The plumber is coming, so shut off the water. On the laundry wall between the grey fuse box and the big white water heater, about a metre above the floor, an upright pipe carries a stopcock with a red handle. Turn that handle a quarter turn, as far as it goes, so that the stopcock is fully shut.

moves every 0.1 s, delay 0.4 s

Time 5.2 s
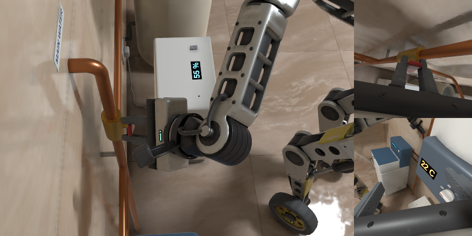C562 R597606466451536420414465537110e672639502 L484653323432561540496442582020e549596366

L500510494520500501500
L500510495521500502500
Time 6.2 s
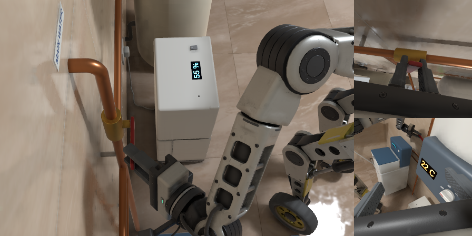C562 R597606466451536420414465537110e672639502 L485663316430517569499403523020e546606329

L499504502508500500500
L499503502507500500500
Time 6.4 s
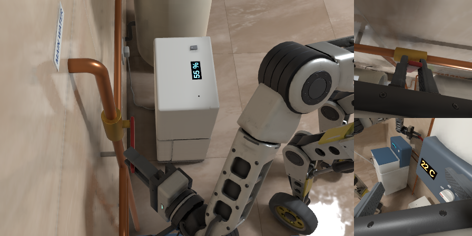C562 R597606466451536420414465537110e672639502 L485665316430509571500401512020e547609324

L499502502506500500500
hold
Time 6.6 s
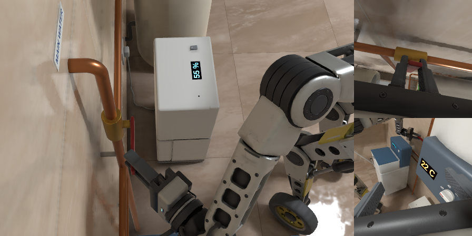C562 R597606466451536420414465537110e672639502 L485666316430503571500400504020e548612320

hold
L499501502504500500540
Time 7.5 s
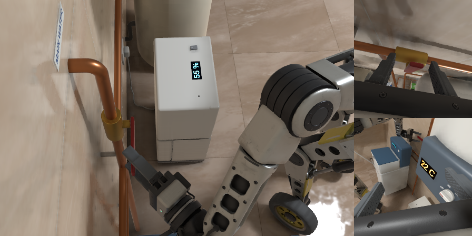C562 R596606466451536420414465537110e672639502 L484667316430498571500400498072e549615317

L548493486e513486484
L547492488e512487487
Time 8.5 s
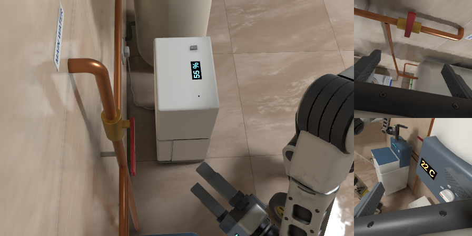C562 R597606466451536420414465537110e671639502 L517662305430498571500400498110e557604307

hold
hold
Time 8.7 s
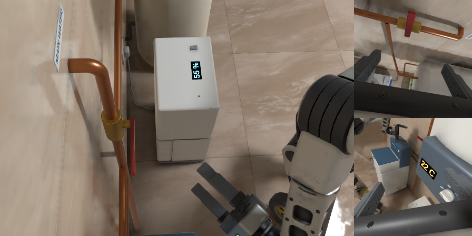C562 R597606466451536420414465537110e671639502 L517662305430498571500400498110e558604307

hold
hold
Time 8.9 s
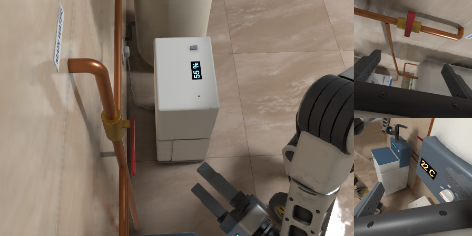C562 R597606466451536420414465537110e671639502 L517662305430498571500400498110e557604307

hold
hold
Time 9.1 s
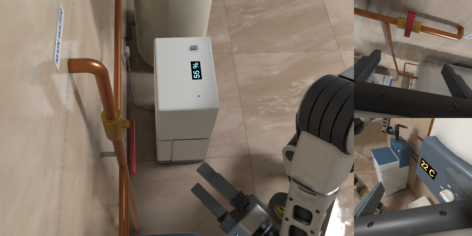C562 R597606466451536420414465537110e671639502 L517662305430498572500400498110e557604307

hold
hold
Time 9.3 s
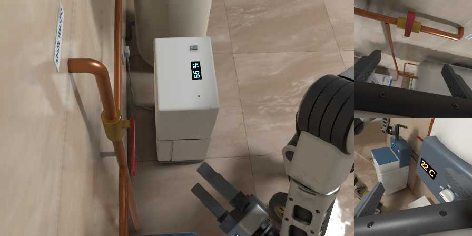C562 R597606466451536420414465537110e671639502 L517662305430498572500400498110e557604307

done
